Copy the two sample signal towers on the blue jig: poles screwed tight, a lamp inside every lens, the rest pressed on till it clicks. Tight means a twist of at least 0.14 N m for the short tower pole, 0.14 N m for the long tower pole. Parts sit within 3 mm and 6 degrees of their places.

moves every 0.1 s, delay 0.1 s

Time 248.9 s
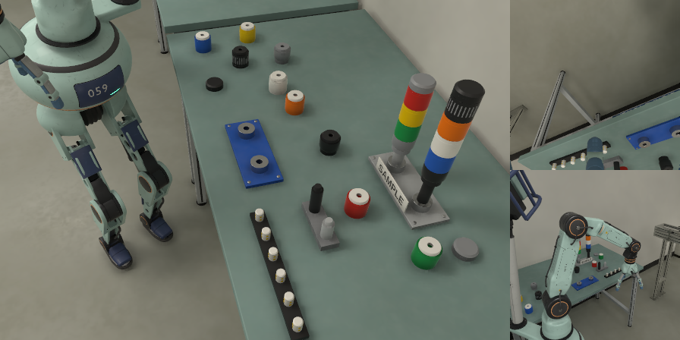C547 R389638422500600500572500569142t500418647i571541647m429541647e387538500

hold
B501499501
B502497504
B504494509
B507491514
B510487518
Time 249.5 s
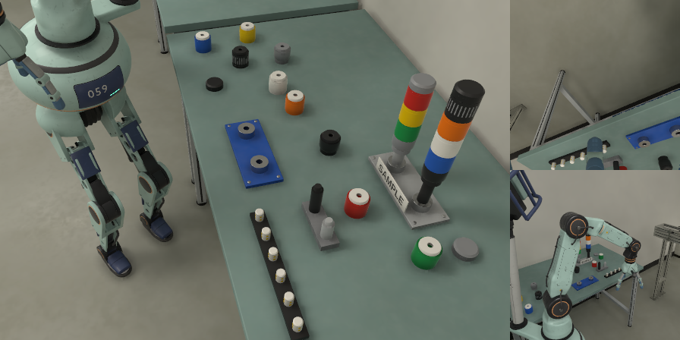C547 R390638420500600500571500570142t500418647i571541647m429541647e387538498

B512484522
B514482526
B516479530
B518477533
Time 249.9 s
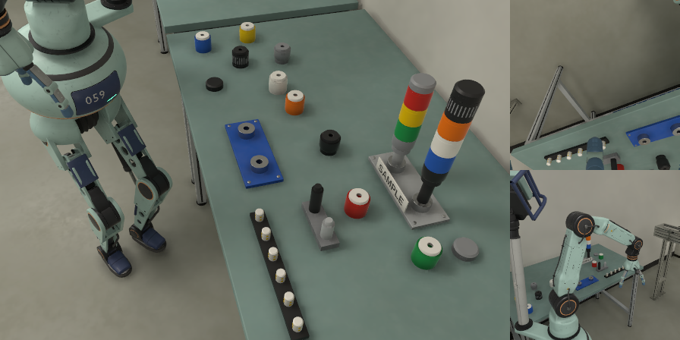C547 R395638413500600500567500575142t500418647i571541647m429541647e387538491

B520475537
B521473540
B523470543
B525468545
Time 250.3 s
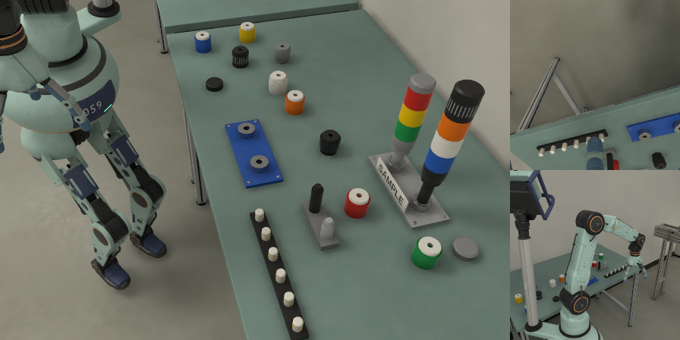C547 R406638401500600500558500582142t500418647i571541647m429541647e389538478

B526467548
B527466551
B529464553
B530463554
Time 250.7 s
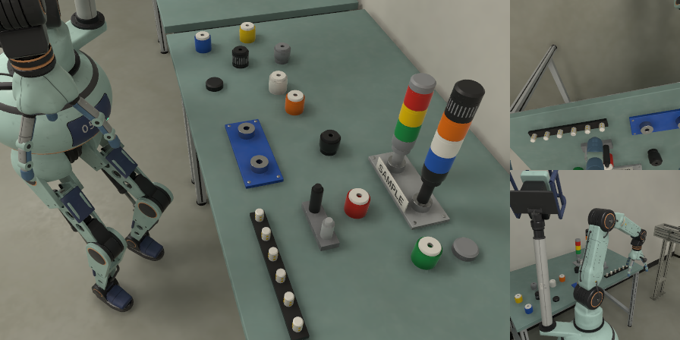C547 R424638387500600500544500590142t500418647i571541647m429541647e396538457

B530463554
B530463555
B530463555
B530463555
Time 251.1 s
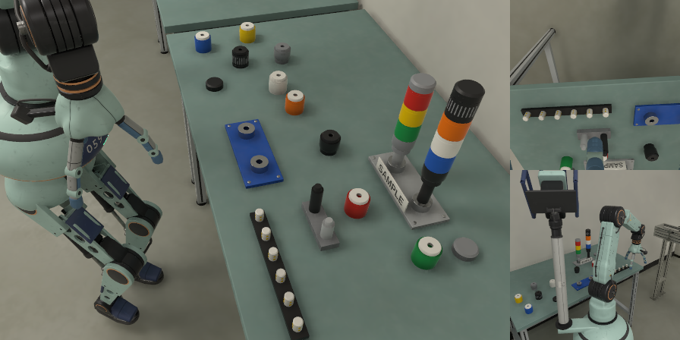C547 R442638376500600500530500595142t500418647i571541647m429541647e402538443

B530462555
B529463554
B529464553
B528465552
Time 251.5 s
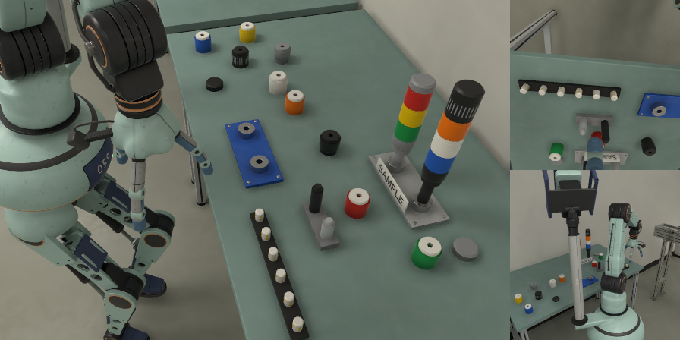C547 R464638367500600500514500599142t500418647i571541647m429541647e413538427

B528466550
B526467547
B525468546
B522471543
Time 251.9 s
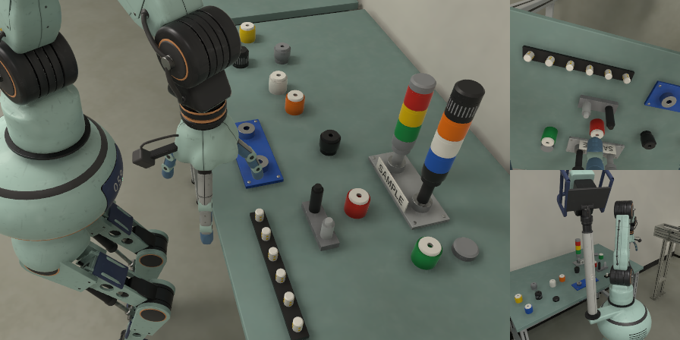C547 R485638362500600500498500600142t500418647i571541647m429541647e426538414

B521473539
B519475536
B518477533
B516480530
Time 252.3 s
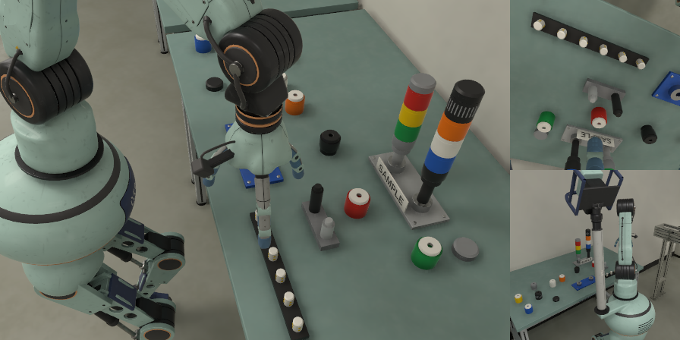C547 R502638361500600500486500599142t500418647i571541647m429541647e437538405

B513483525
B511485521
B509488516
B506492512
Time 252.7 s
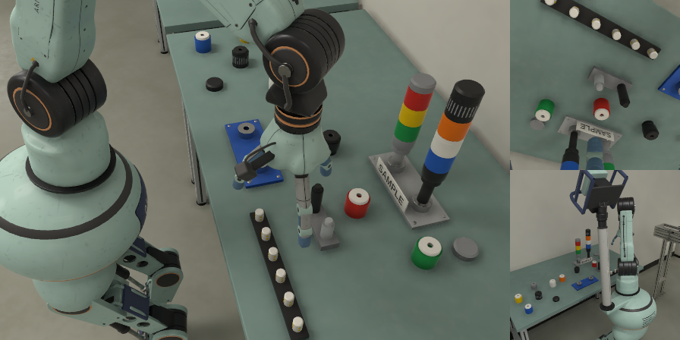C547 R513638361500600500478500598142t500418647i571541647m429541647e445538400

B504495508
hold
hold
hold
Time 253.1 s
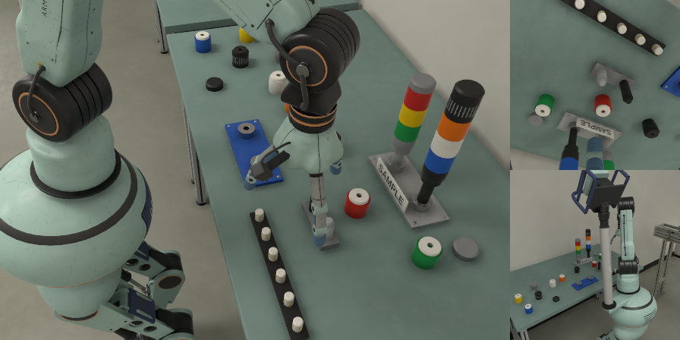C547 R517638362500600500476500597142t500418647i571541647m429541647e448538399

R502501507500492500500t500509500i492496500m508495500
R506503515500485500500t500512500i490494500m510494500
R509511525500482500500t500511500i491495500m509495500
R512519534500481500500t500508499i491495499m509495499
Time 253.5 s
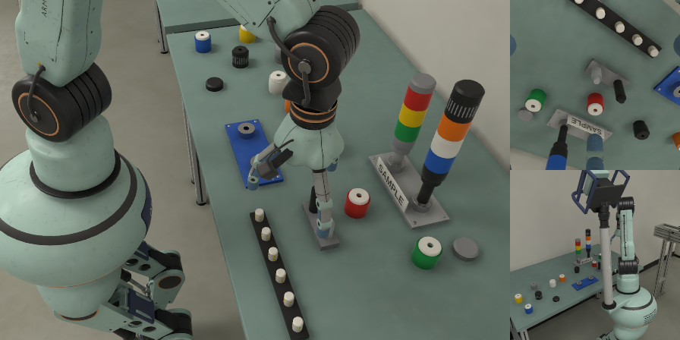C547 R518639365500600500465500594131t500426647i564537647m436537647e448538399

R514524539500482500500t500506500i491495500m509495500
R514526540500482500500t500505500i491495500m509495500
R513528540501482500500t500506500i490494500m510494500
R513528537501482499500t500507500i490494500m510495500
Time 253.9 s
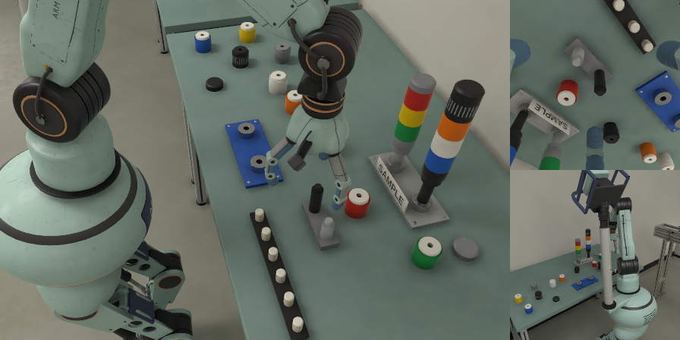C547 R524649381499600499440500580109t500435647i553531647m447531647e453540402

R513531535501482499500t500508500i490494500m510495500
R512533533501482500500t500508500i490494500m510494500
R510533529500482500500t500508500i490494500m510494500
R508529522500482499500t500508500i490494500m510494500
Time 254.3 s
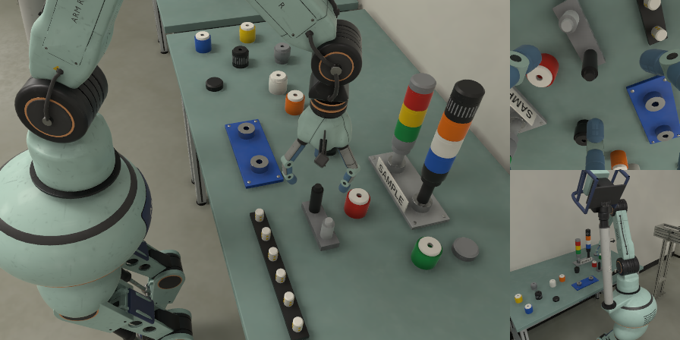C547 R529662397499600500421500561085t500445647i541524647m459524647e463544405

R505522513501482499500t500508500i489494500m511494500
R503515506501484500500t500511500i489494500m511494500
R501508502500490500500t500512500i495497500m505497500
Rt500512500i495497500m505497500
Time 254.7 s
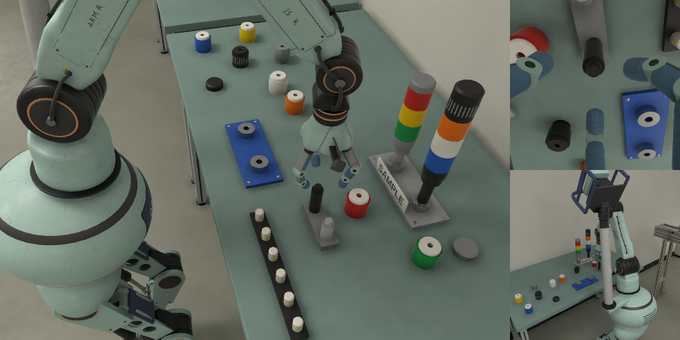C547 R532673403499600500407500537055t500457647i527516647m472516647e471549407

Rt500512500
Rt500504499i493496498m507496498
Rt500514495i480488491m520488491
R500501500t500506499i494496498m506496498
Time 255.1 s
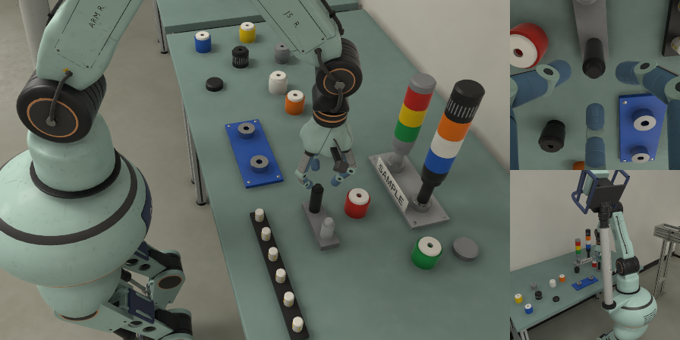C547 R532673403500600499406500535041t500469647i524514647m476514647e470549407

R500508500t500501501i506503502m494503502
R500517500
R500522500
R500523500i503502501m497502501
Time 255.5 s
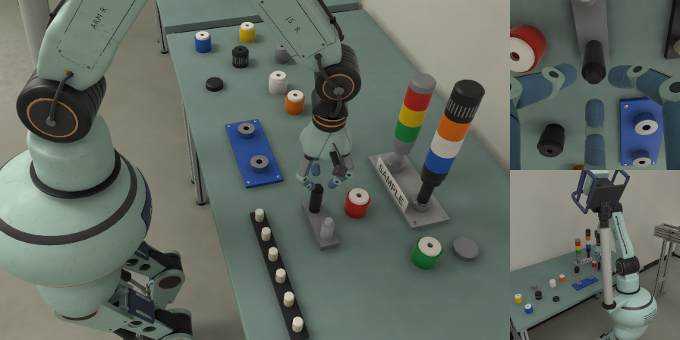C547 R532677403500600500406500535034t500473646i521512646m479512646e473550407

R500520500
R500514500
R500507500
hold
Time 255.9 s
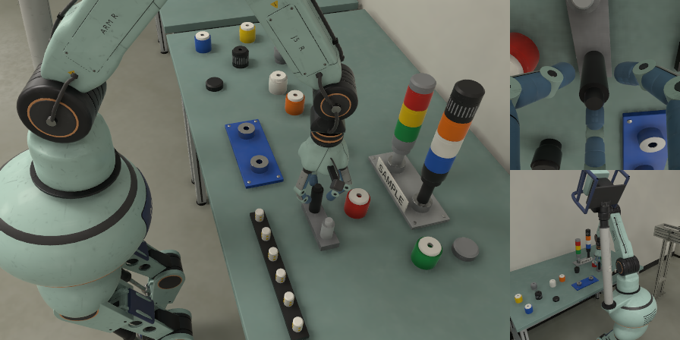C547 R532685403499600500406500535039t500472646i524513647m476514647e478554407

hold
hold
Rt500511500i490494500m510494500
hold
Rt500512500i489494500m511494500
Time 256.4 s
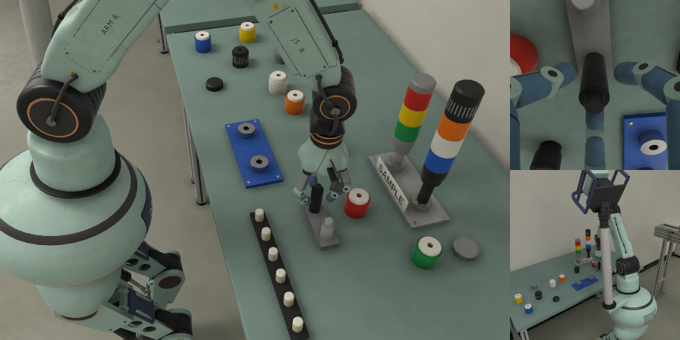C547 R532686403500600500406500535029t500478647i520511647m480511647e478555407

Rt500504498i494497497m506497497
Rt500514492i481489487m520488487
Rt500525484i469482474m532481474
R500494500501497499500t500522487i473485480m528484479
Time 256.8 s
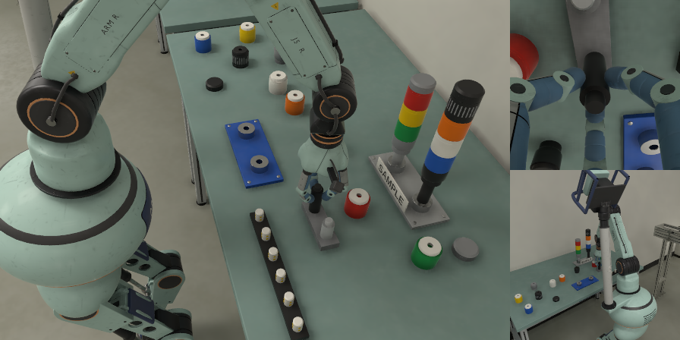C547 R532686403500600500406500535020t500482646i515508646m484509647e478555407

R500484500501492499500t500521488i474486481m528485480
R494476506500490500500
R486474517500489500500
R475477528500488500500
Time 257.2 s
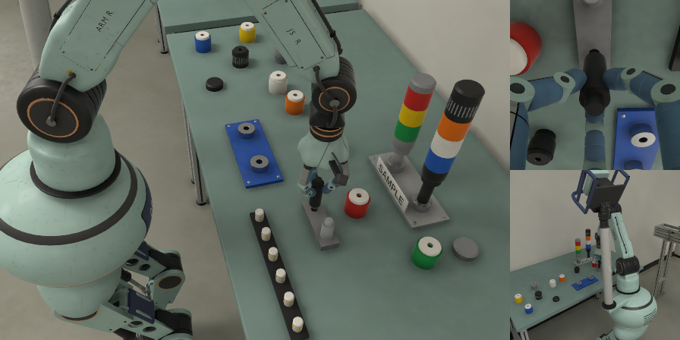C547 R531680404501600500404500527018t500483645i515508645m485509646e474551407

R467482535500488500500
R464486538500488501500t500522487i472485480m529483478
R463489540500488501500t500525485i469483476m532482474
R464494538501489501500t500528482i466481472m535480470
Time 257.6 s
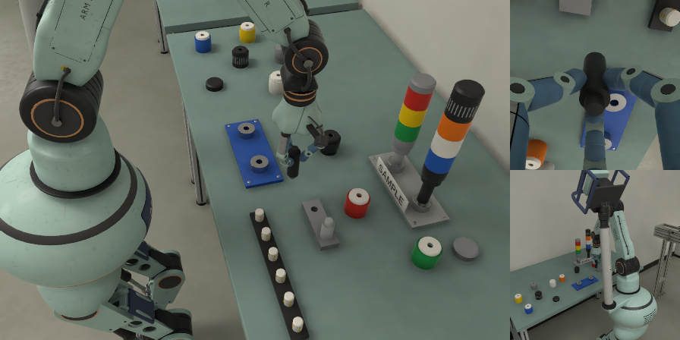C547 R518671418501600500400501509018t500483645i515508645m485509646e460543412

R468500534501489500500t500529481i465480470m537479468
R475506527501489500500
R485510518500488501500
R493509509500491501500
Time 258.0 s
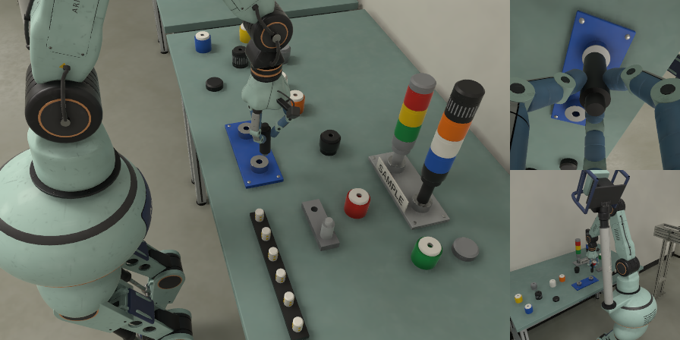C547 R504671433501600500400501491018t500484645i514508645m485509646e452540415

R497504503501496501500t500526483i467482473m534480471
Rt500521488i473485481m529484479
R500500500t500520489i474486482m527484480
Rm528484480
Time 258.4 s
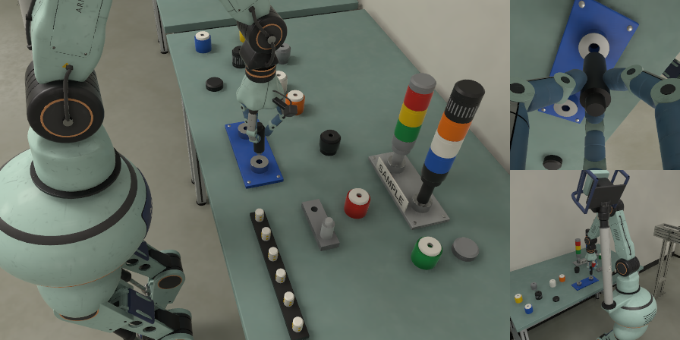C547 R502673435500600500401500483018t500484645i515508645m485509646e453540417

R501503500
R502509500
R502513501
R501514501
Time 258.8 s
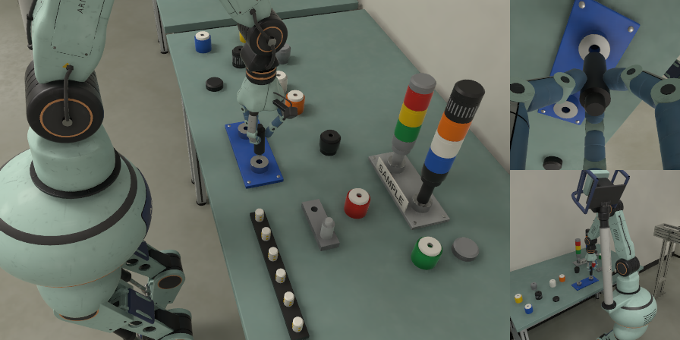C547 R502675436500600501401500483018t500483645i515508646m485509646e455541417

R500511500
R500507500
R501506500
R501506500
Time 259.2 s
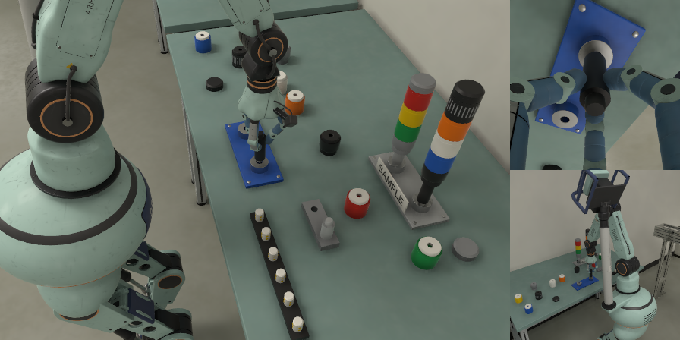C547 R502680436500600501401500483018t500483645i515508646m485509646e459544419

R501505500
hold
R501501500500500499500t500521488i472484480m529483478
Rt500524485i469482476m532481474
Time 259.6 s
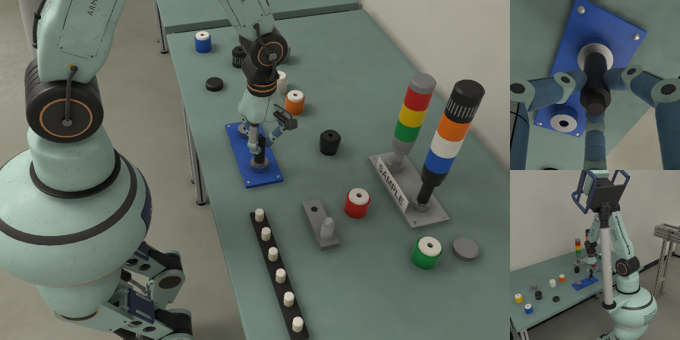C547 R502681436500600501401500483018t500484645i515508646m485509646e461544419

Rt500527483i466481472m535480470
R501501500500513500500t500528482i465480470m537479468
R502501500500537500500
R502501500500554500500
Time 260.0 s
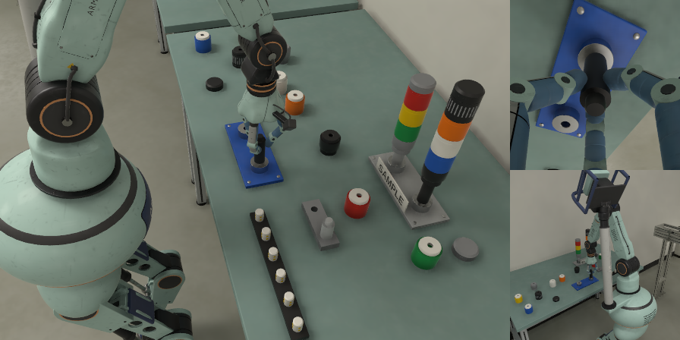C547 R502682436500600500400500490018t500484645i515508645m485509646e461544419

R501501501500559500500
R501501501500561500500
R502500501500561500500
R502500501501560500500i463481470m535478468
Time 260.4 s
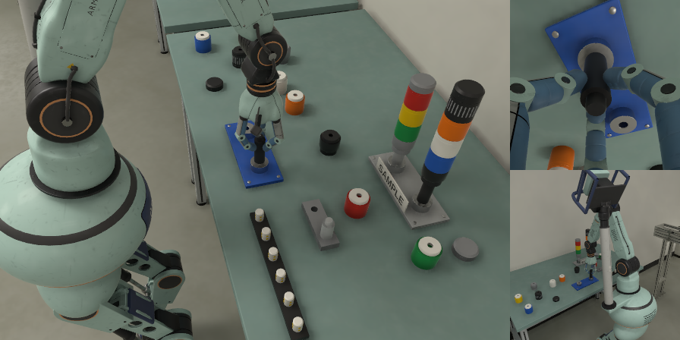C547 R502682436500600500427500568018t500484645i515508645m486509646e461544419

R502500501501560500500
R502500501500560500500
R502500501500560500500
R502500501500560500500
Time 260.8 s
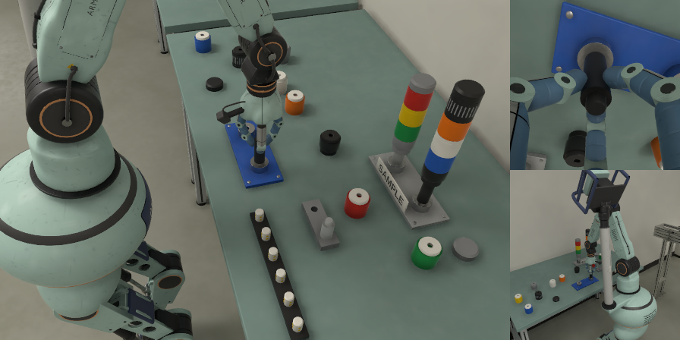C547 R502682436500600500518500598018t500484645i516507646m486509646e461544419

R502500501500560500500
R502500501500560500500i462483469
R502500501501560500500
R502500501501561500500
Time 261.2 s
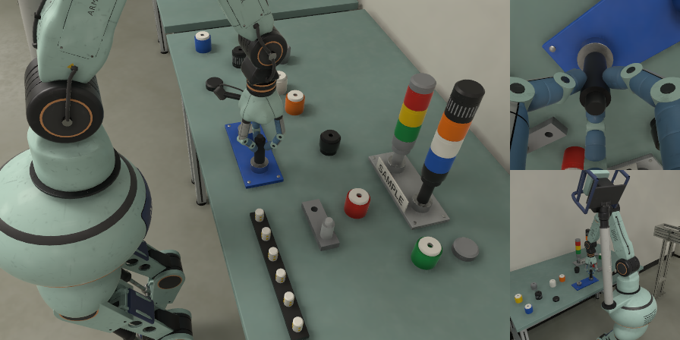C547 R502682436500600500582500557018t500483645i515507645m486509646e461544419

R502500501500560500500
R502500501500560500500
R503500501500560500500
R503500500500560500500
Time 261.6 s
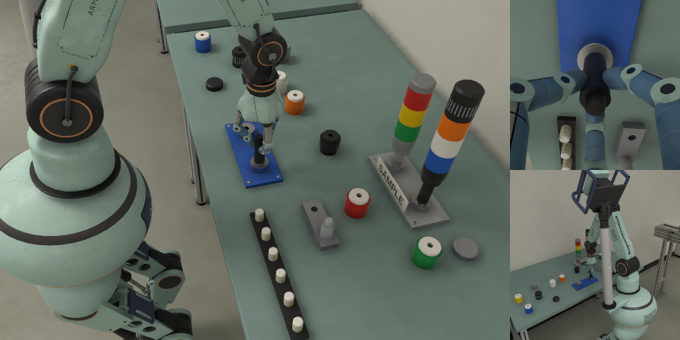C547 R502682436500600500596500471018t500484645i515508645m485509646e461544419

R503500500500561499500
R502500500500561499500
R502500500501560500500
R502500500501560500500
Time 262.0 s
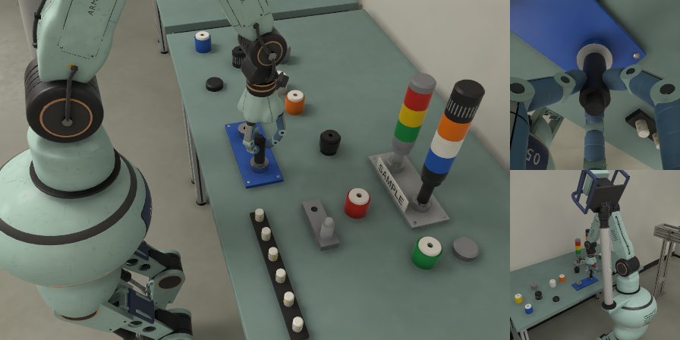C547 R502682436500600500537500407018t500483645i515508645m485508646e461544419

R502500500500560500500
R502500500500560500500i464482470m536479468
R501500500500560500500
R501500500500546500500
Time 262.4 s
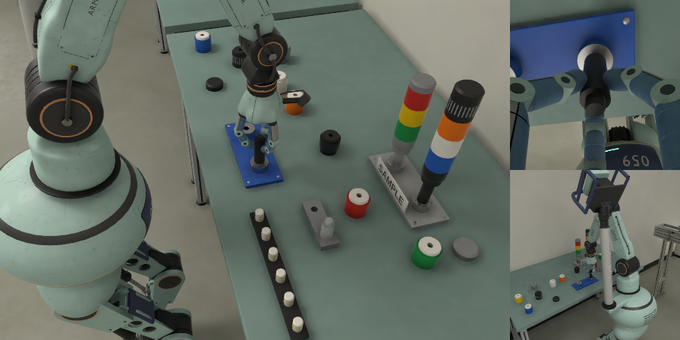C547 R503682436500600500450500413018t500484645i514508645m484508646e461545419

R501500501500523500500
hold
hold
Rt500522487i471486479m529482477
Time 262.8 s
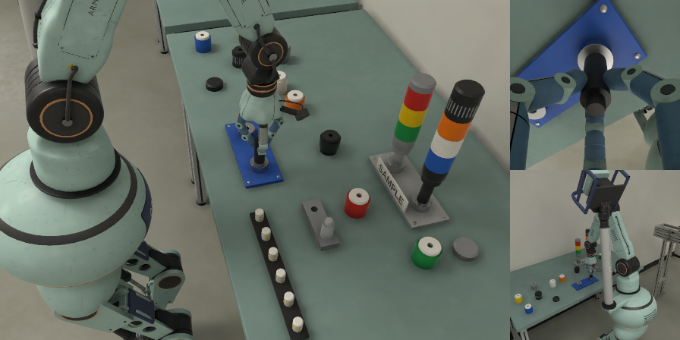C547 R503682436500600500419500442018t500484645i514508645m485509646e461545419

R501501500t500508497i489495495m511493495
R501500500500499499500t500499500i501500500m499500500
R501500500500495500500t500497500i503501500m498501500
R501501500500475500500t500495500i504502500m497502500
R501501500500454500500t500491500i507504500m494504500
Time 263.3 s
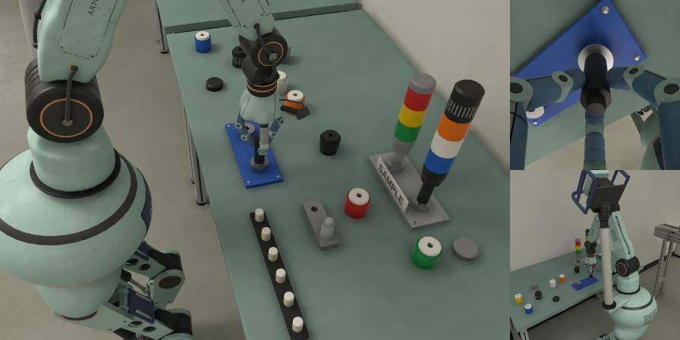C547 R503682436500600500430500429025t500481645i517510646m481510647e461545419

R500500500500444500500t500493501m494504500
R500500500500442500500m496503500
R500500500500442500500m499501500
R500500500500441500500
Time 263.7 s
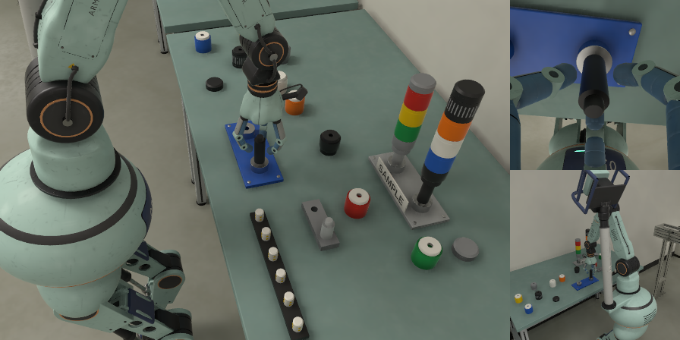C547 R503682436500600500497500400038t500474646i523513646m476514647e461545419

R500500500500441500500
R500500500500441500500
R500499501500441500500
R500499501500441500500
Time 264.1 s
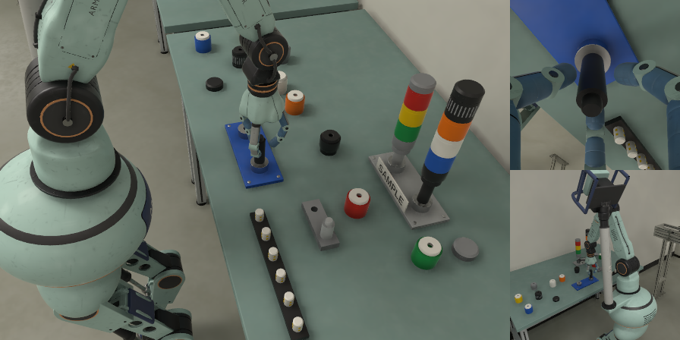C547 R503682436500600500576500435038t500474646i523514646m476514646e461545419

R500500500500442500500
R500501499500441500500
R500501499500441500500
R500500500500442500500t500499500
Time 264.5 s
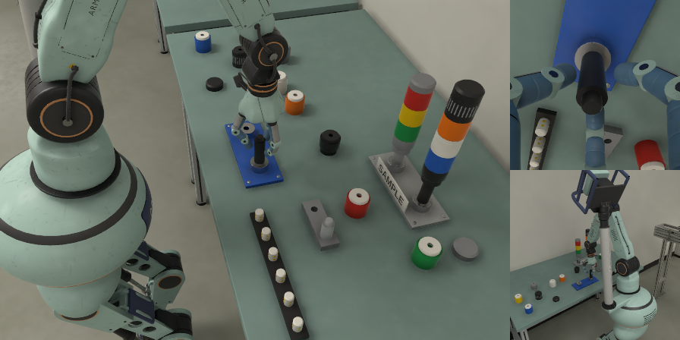C547 R503682436500600500598500518038t500474646i523514646m476514646e461545419

R500500500500442500500
R500500500500441500500
R500500500500441499500
R500500500500441499500
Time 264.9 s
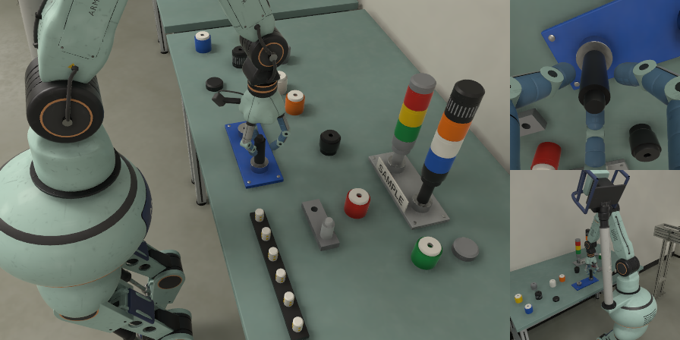C547 R503682436500600501549499587039t500473646i523514646m476514646e461545419

R500500500499442500500
R500500500499441500500
R500500501500441500500
R500500500500441500500
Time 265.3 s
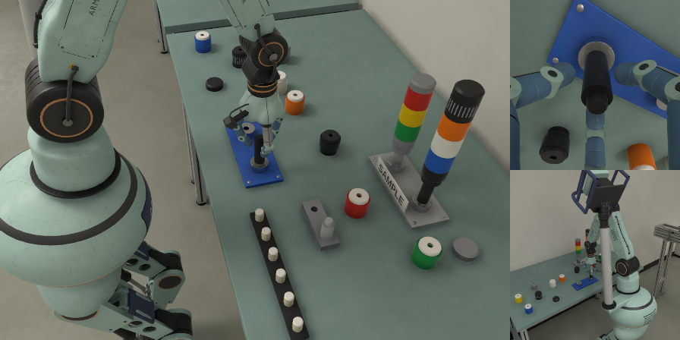C547 R503682436500600500463500593039t500473646i523514646m476514646e461545419

R500500499500441500500
R500500499500441499500
R500500499500441499500
R500500500500446500500
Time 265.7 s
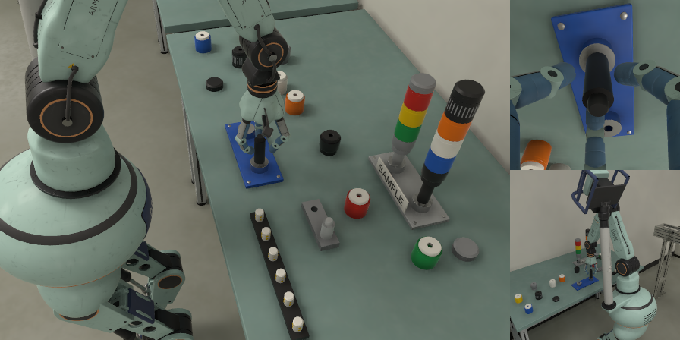C547 R503682436500600501405500530039t500473646i523514646m476514646e461545419

R500500500500466500500
hold
R500500500500498500500
hold
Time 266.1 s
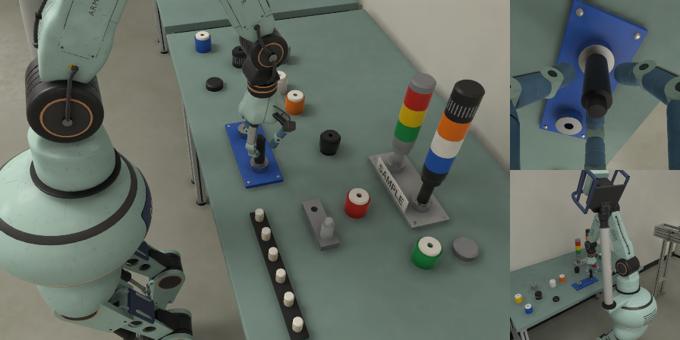C547 R503682435500600501401500489039t500473646i523514646m476514646e461545419

hold
Rt500505500i496497500m505497500
Rt500511500i491494500m510494500
Rt500511500i491495500m510494500
Rt500508500i493496500
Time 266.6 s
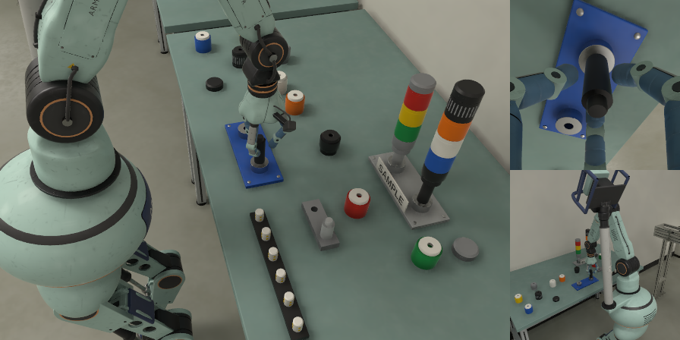C547 R503682436500600501401500489030t500478646i520511646m480512647e461545419

Rt500504497i492496495m510494494
Rt500514491i479488486m522487485
Rt500523484i469483475m532481473
R501499500t500524484i468483474m533481472
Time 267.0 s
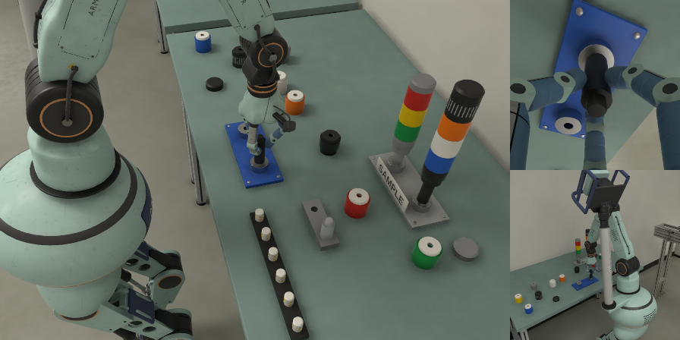C547 R503682436500600501401500489019t500484645i516508646m484509646e461545419

R501498500500504499500t500522486i469484476m532482474
R501498500500525500500t500518489i473486481m528485480
R501498500500547500500t500521487i470484477m531483476
R501498500500558500500t500524485i467483473m534481472
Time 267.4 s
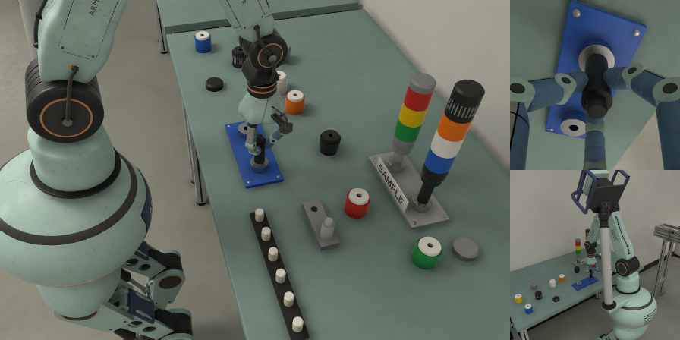C547 R503682436500600501400500504018t500485644i516508645m484509646e462545419

R501498500500560500500t500525484i465482471m535480470
R501497500500560500500
R502497501500559500500
R502497501500559500500
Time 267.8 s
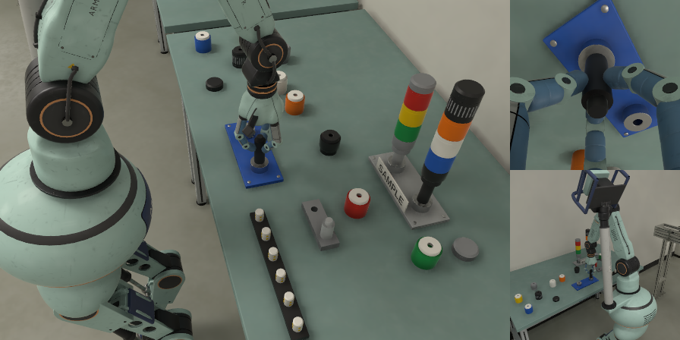C547 R503682435500600500440500580018t500485644i516508645m485509646e461545419

R502497501500559500500
R502497502500560500500
R502498502500560500500i464484470m534480470
R503498501500559499500
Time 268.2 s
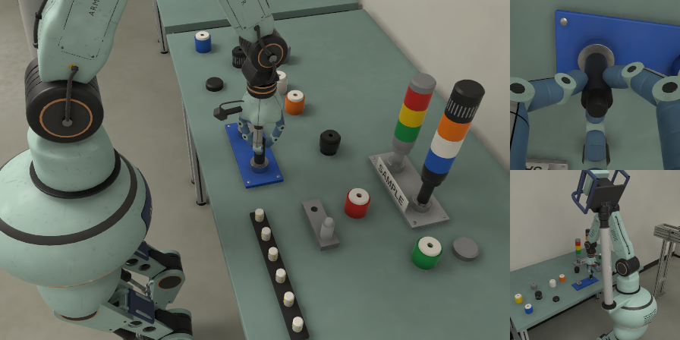C547 R502682435500600500535500593018t500484644i517507645m485508645e462545420

R503498501500560499500
R503498501501560500500
R503498501501559500500
R503499501500560499500t500526483i464485471
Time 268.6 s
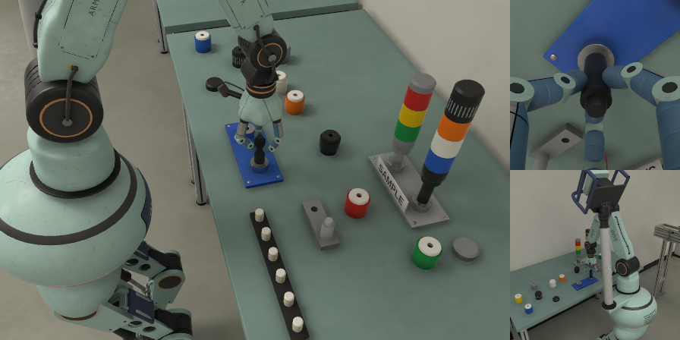C547 R502683435500600500591500542018t500484644i516507645m485508645e462545420

R503499501500560499500
R503499500501560500500
R503499500501559500500
R503499500500559500500
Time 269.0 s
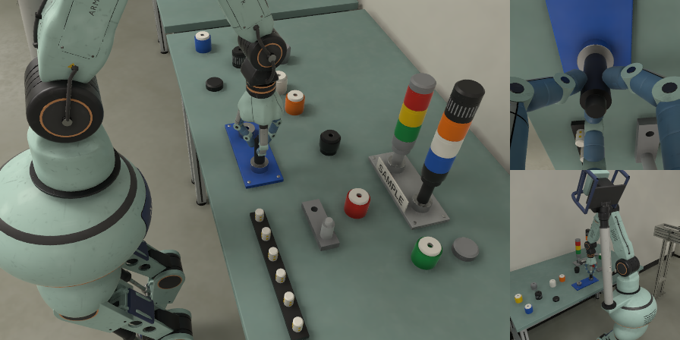C547 R502683436500600500589500454018t500484644i516507645m485508645e462545420

R503499500500560499500
R503499500500560499500
R502499500500560500500
R502499499500560500500
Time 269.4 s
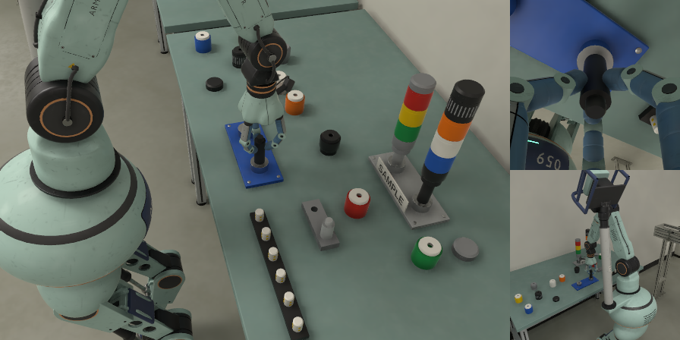C547 R502683436500600500521500402018t500484644i515508645m483507646e462545420

R501498499500560500500
R501498500500560499500i467483472m537483469
R501498500500556499500
R500498500500535500500
